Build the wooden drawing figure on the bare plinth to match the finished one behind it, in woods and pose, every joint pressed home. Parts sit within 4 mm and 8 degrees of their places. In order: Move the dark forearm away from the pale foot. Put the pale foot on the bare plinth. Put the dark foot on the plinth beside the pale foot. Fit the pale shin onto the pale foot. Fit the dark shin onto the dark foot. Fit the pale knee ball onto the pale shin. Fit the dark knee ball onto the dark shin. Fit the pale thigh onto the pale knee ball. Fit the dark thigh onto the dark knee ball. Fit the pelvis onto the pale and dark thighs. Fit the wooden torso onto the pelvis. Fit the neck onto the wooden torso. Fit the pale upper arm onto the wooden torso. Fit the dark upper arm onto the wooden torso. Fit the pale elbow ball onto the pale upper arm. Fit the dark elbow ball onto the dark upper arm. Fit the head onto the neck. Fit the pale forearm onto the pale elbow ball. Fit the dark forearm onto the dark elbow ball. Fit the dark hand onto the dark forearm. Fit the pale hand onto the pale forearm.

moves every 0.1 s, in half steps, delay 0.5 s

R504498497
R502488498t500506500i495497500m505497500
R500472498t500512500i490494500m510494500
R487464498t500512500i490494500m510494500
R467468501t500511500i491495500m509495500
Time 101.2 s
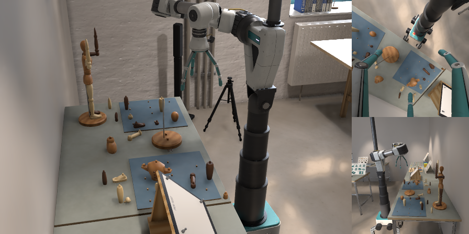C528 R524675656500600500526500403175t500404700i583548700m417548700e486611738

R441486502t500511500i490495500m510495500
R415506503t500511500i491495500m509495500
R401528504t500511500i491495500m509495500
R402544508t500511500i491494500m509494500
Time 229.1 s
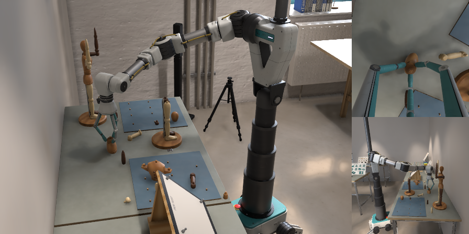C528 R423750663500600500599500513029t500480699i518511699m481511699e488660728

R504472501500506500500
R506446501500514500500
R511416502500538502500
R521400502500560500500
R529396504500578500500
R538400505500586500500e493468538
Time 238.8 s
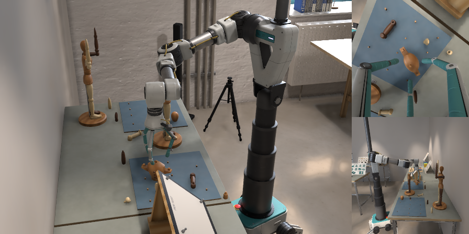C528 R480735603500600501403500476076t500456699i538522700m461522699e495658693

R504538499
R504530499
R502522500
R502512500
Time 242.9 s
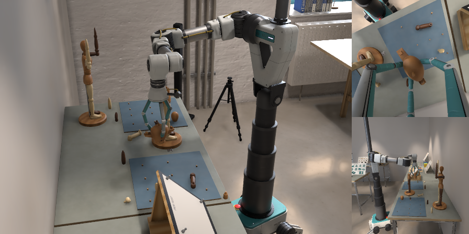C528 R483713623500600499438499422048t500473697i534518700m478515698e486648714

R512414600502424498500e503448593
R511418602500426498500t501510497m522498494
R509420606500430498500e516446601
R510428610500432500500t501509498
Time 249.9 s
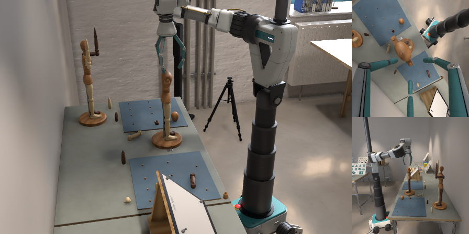C528 R494662665502600499564498423083t500452699i542524700m459524700e487614750

R565544389
R565550391
R566554393
R566558395e524522399
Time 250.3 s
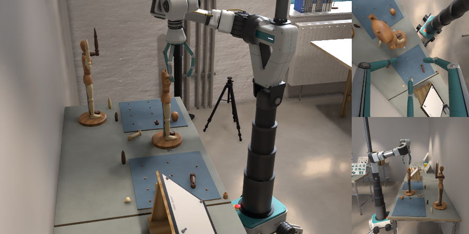C528 R504665644502600500564498423083t500452699i542524700m459524700e486612729

R565562399
R564566401498500502500
R564572405
R565578409498498502500
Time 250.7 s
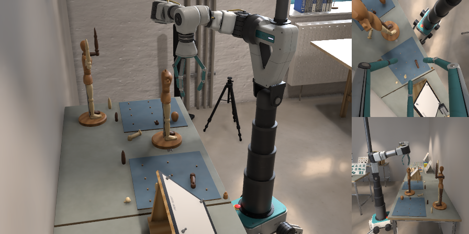C528 R513672627502600500564499423083t500452699i542524700m459524700e487614713

R564582412
R563588418
R562592422
R559598427
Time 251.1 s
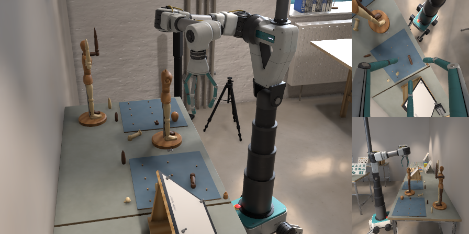C528 R524685607501600500564499424083t500452699i542524700m459524700e494620690

R556602434498498502500
R551610441
R546614448
R540620455
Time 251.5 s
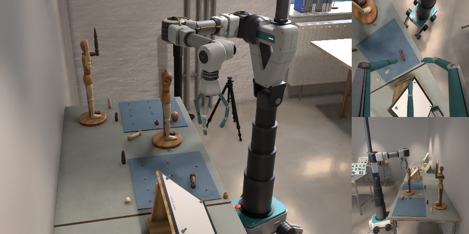C528 R535699591501600501565500424083t500452699i542524700m459524700e502628675

R534622465
R527622474
R521618481
R514600489
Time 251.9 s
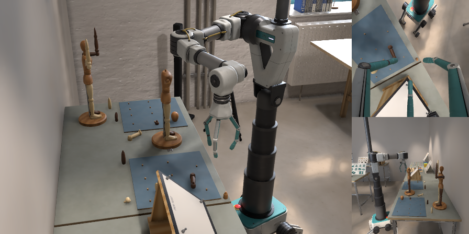C528 R543715581500600501566500424083t500452699i542524700m459524700e509636666

R507576494e524536489
R504546499e513522495
R502520502500498502500
hold
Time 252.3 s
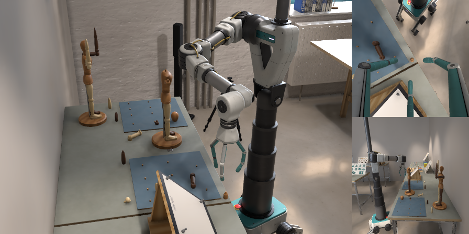C528 R548736574500600501566500425083t500452699i542524700m459524700e518649660

R502500502500500500500
hold
hold
hold
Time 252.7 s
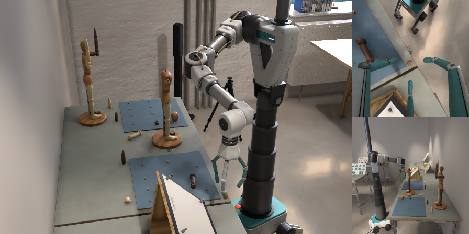C528 R550751573500600500566500425083t500452699i542524700m459524700e523657658

hold
R500498502
hold
hold
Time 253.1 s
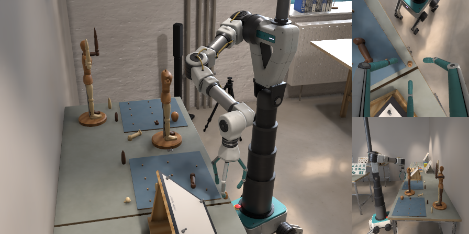C528 R550752573500600500566501425083t500452699i542524700m459524700e523657658

hold
R502504502t500502500i498499500m502499500
R500508502t500508500i493496500m507496500
R500512502t500512500i490494500m510494500
R500512500t500512500i489494500m511494500
R502510500t500512500i489494500m511494500
R502510500t500512500i489494500m511494500
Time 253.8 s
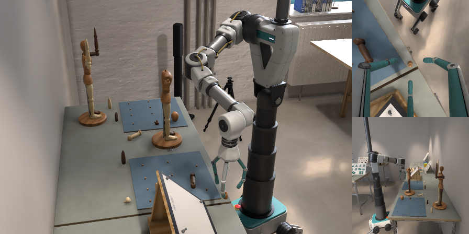C528 R550752573500600500566500425082t500453699i542524700m459524700e523658658

R502510500t500512500i489493500m511494500
R500510502t500504499i493496498m506496498
R502510502t500515495i481489493m519489493
R502510502t500502499i497498499m503498499
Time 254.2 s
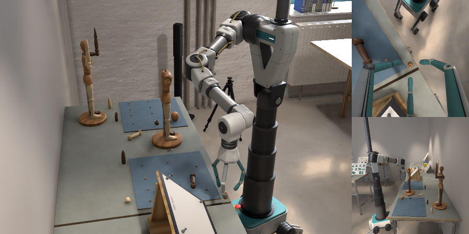C528 R549755573500600500566500425056t500466699i531518700m470517700e523659658

R502510500t500511497i487493496m513493496
R502508500t500494503i508505504m492505504
R502508502i507504503
R502506502
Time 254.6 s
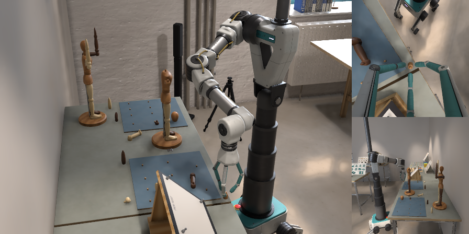C528 R549757573500600500566500425022t500481698i514508697m486508697e524660658

R502506502
R502506500
R502506500
R502504502
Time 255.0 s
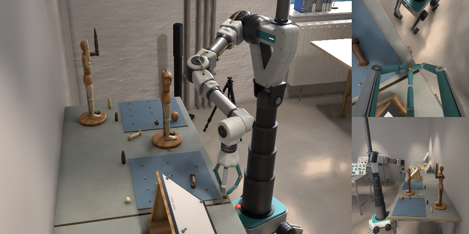C528 R549759573500600500566500425016t500484698i512507698m489507698e524661658

R502504502
hold
hold
hold
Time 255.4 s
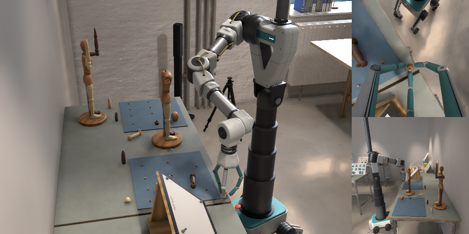C528 R549760573500600500566500425026t500480699i517510699m483510699e525662658

Rt500502500i498499500m502498500
Rt500504500i496498500m504497500
Rt500504500
Rt500504500i496497500m504498500
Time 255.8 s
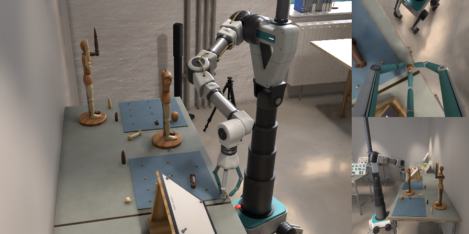C528 R550761573500600500566500425026t500480699i517510699m483510699e525662658

Rt500504500i496497500m504498500
Rt500504500i496497500m504498500
Rt500502500i497498499m503498499
Rt500506497i491495496m509495496
Rt500511496i485492494m514492494
Rt500512495i484491493m515491493
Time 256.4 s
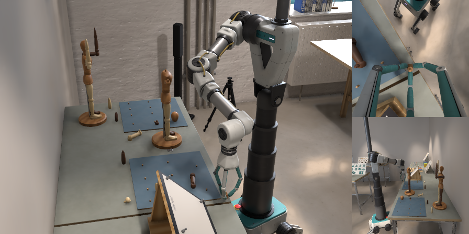C528 R550761573500600500566500425016t500485699i513507700m488507700e525662658

Rt500511496
Rm515492494
Ri486491494
hold
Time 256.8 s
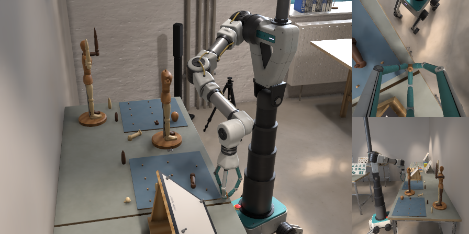C528 R550761573500600500566500425013t500486699i511506699m489506699e525662658

hold
R500476502
R500448502
R498414502498498500500e472450502
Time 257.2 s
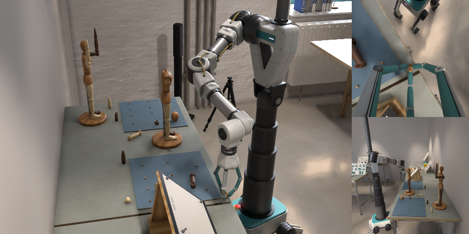C528 R550761573500600500566500425012t500487698i511507699m489506699e525662658

R499392504
R494378511500498500500
R491370518502496500500
R485370528
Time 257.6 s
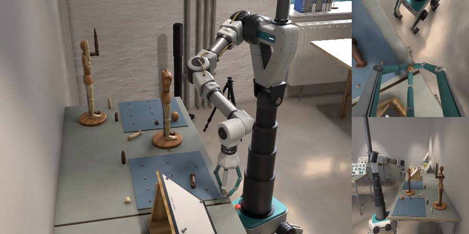C528 R549758573500600500566500425012t500487698i511507699m490506699e524661658

R481372535502496500500e457430527
R473378546e449432541
R468382555500496500500e448432545
R462390565500496498500
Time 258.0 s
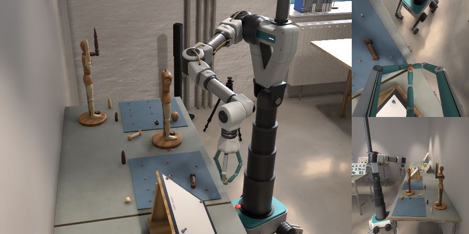C528 R549741574500600499567500426012t500487698i511507699m490506699e519653659

R458396574502496498500t500510497i486490494
R453406581502496500500
R451412588502496500500
R447420592502494500500
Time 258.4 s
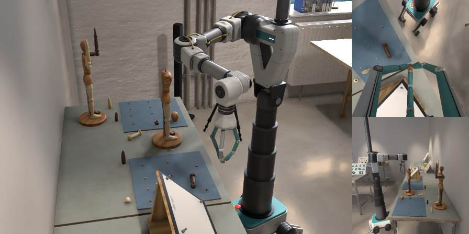C528 R545719580500600500568500427012t500487698i511507699m490506699e511641664

R446424597e451460592
R445430599502496500500e456460595
R445434599502496500500
R445438601502496500500
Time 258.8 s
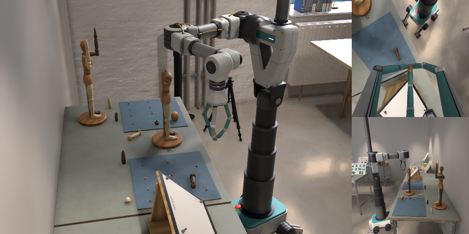C528 R536700595500600499570499429012t500487699i511506699m490506699e499629680

R445442603502496500500
R444444603502496500500
R444446605502494500500
R444448605e485482617
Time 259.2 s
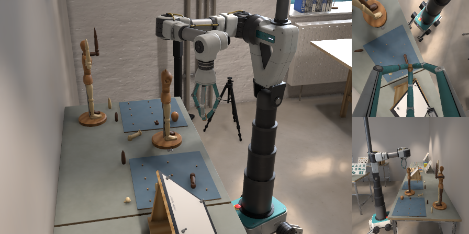C528 R527689610500600499572499430012t500487699i511506699m490506699e492624693

R444448605502496500500e491482618
R442450608502496500500e497488617
R442452608502496500500e503490616
R443454610502496500500
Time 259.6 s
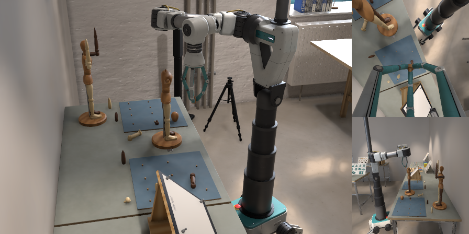C528 R516678630501600499574499433012t500487699i511506699m490506699e486620717

R443456610502496500500
R445460609502496500500e524482620
R445464609e530484616
R451472600e531490604
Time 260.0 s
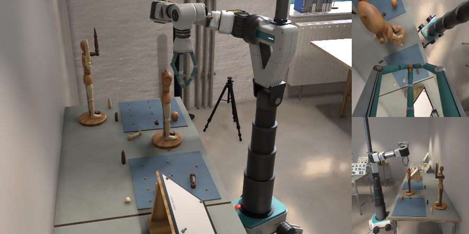C528 R506670649501600499576498435012t500487699i511506699m490506699e485617737

R457484588502498502500
R470502561
R483516536
R493518516500498500500
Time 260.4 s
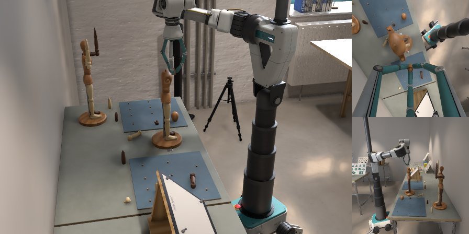C528 R497664666502600499577498436012t500487699i511506699m490506699e487616752

hold
hold
R504498499
Ri485491493m514491494
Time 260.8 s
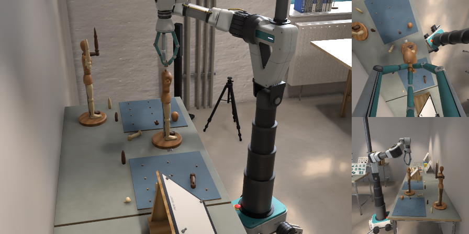C528 R489663681501600499578498437012t500487699i511506699m490506699e492616769

hold
hold
hold
R505496497
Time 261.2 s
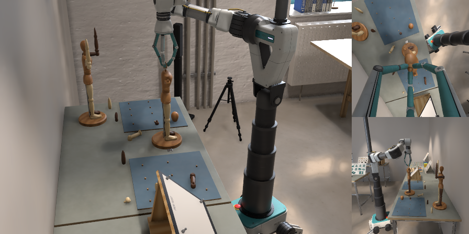C528 R488664682502600499578498438012t500487699i511506699m490506699e493617770

hold
hold
hold
R504498499
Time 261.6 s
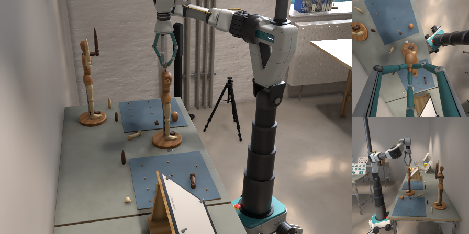C528 R488664682502600499578498438012t500487699i510506699m489505699e493617770

Ri487490494m515492494
hold
R504500499
R506504499502502502500
R506508499
R506510499
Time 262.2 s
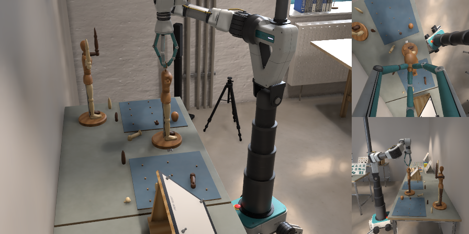C528 R489664682502600499578498438012t500487699i510506699m489505699e493617770

R506512499500500502500
R504512499
R504512499
R504512499
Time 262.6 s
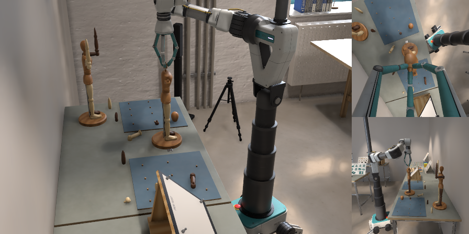C528 R489665682501600500578499437012t500487699i511506699m489505699e493617769

R504512499
R504512499
R504514499
R504496499
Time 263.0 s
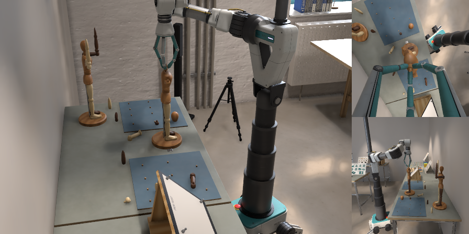C528 R489667682501600500578500437012t500487699i511506699m489506699e493618769

R502492500
hold
hold
hold
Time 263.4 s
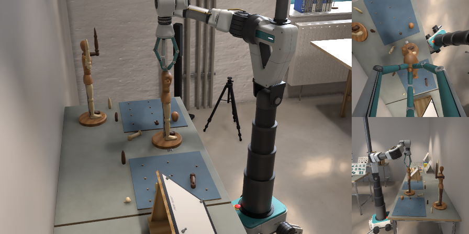C528 R489669682500600500578500437012t500487699i511506699m490506699e492619770

Rm513490494
R504498499
hold
hold
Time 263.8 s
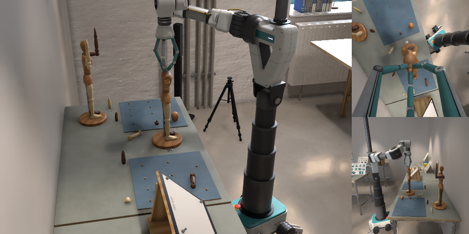C528 R489669682501600500578500437012t500486699i511506699m490506699e492619770

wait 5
Rt500508497i490493496m510492496
R504494499t500503499i497498499m503497499
R504492501t500499500i501500500m499500500
Rt500499500i501501500m499501500
Rt500498500i501501500m499501500
Rt500498500i502501500m499501500
Rt500495500i505503500m494503499
Rt500494500i507504500m492504499
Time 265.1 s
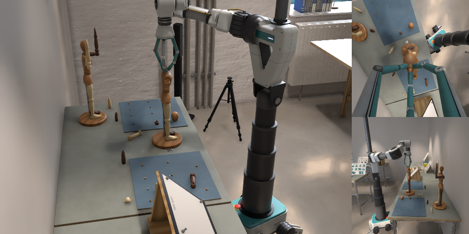C528 R489669682500600500578500437014t500485699i512506699m489506699e492619770

Rm494503500
hold
Rt500499500
hold
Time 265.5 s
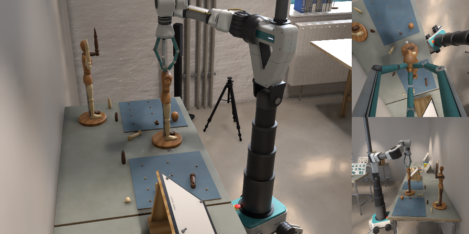C528 R489669682500600500578500437019t500483699i513508699m487508700e492619770

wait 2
R502492500
R502476500
R500456500
R489452508498498500500
R475460517498496498500
R451488530498492498500
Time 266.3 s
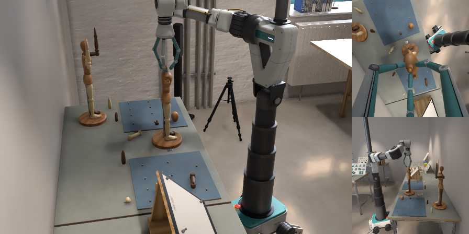C528 R489669682500600500578500437033t500477699i520511699m480512699e492619770

R433516540498490498500
R421548543498488498500
R419570543496486499500
R426588538496484499500e517542542
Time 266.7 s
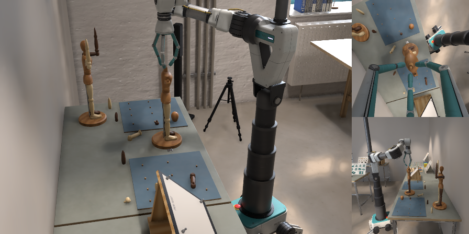C528 R488663682500600500578500437033t500477699i520511699m480512699e493617769

R433600532496484499500e516542538
R442608526494484499500e515540532
R451614520494484499500
R459618519494484499500
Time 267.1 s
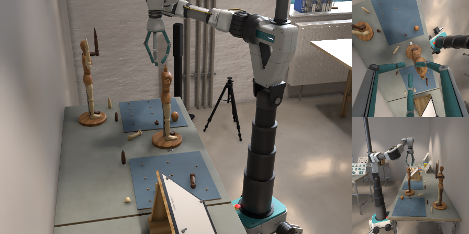C528 R478665688502600498581497442033t500477699i520511699m480512699e494620775

R466620513494484499500
R472622512494484499500
R477624509492482500500
R483626508492482500500e506532507
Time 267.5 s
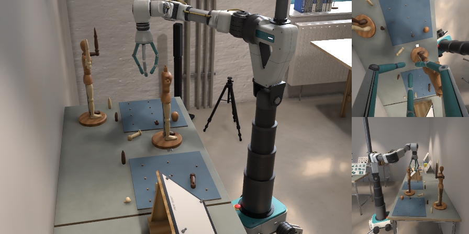C528 R465681694504600495586494450033t500477699i520511699m480511699e497628780

R487626505492484500500
R491626504494486501500
R494626501494486501500
R496622503494486501500
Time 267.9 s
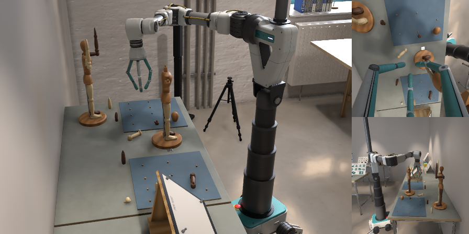C528 R458705697507599492591490460033t500477699i520511699m480511699e498637783

R496614503494488501500
R500594502496490501500
R502572500496492501500
R504542499
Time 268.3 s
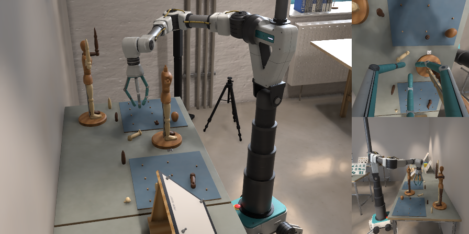C528 R455725698509599489594488468033t500477699i520511699m480511699e498641783

R504518499
hold
hold
hold
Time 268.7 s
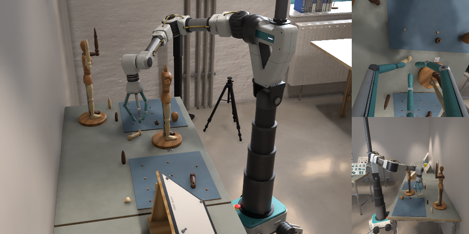C528 R454745698510599486596487476033t500477699i520511699m480511699e498648780

R502514500t500501500i497499500m503498500
R502532498t500506499i491495498m509495498
R504544497502502500500t500502500i497499500m503499500
R504542497t500498501i503502501m497502501e495512485
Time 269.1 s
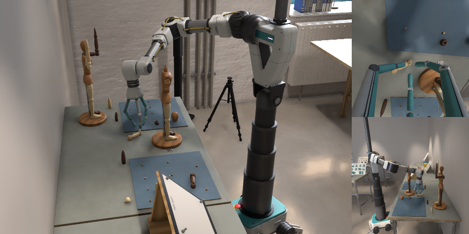C528 R454751698510598485597487478033t500477699i520511699m480511699e498650780

R504534499
R504524499500500502500
R502514500
R502506500
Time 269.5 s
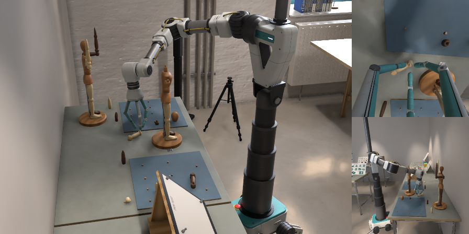C528 R454755698510598486597487478021t500481699i514508698m486508698e497652778

hold
hold
hold
Rt500506500i495497500m505497500
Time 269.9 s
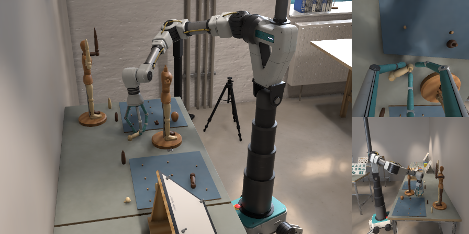C528 R454761698510599486597487477032t500477700i519511700m481511700e497653777

hold
Rt500506500i495497500m505497500
Rt500506500i495497500m505497500
Rt500506500i495497500m505497500
Rt500503499i497498499m504498499
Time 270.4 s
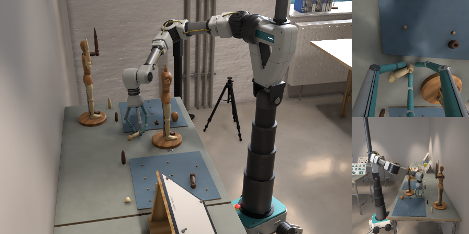C528 R454761698510599486597487478031t500477700i519511700m481511700e497653777

Rt500506497i492495496m509494496
Rt500510496i486492494m514491494
Rt500512496i485492494m515491494
Rt500511496
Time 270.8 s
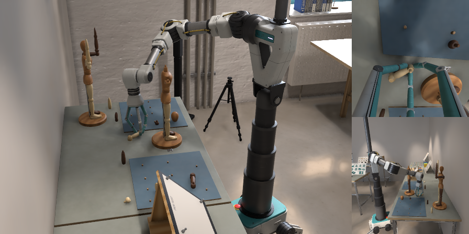C528 R454761698510599486597487477018t500485701i513508700m486508701e497653777

hold
Rm514491494
hold
hold
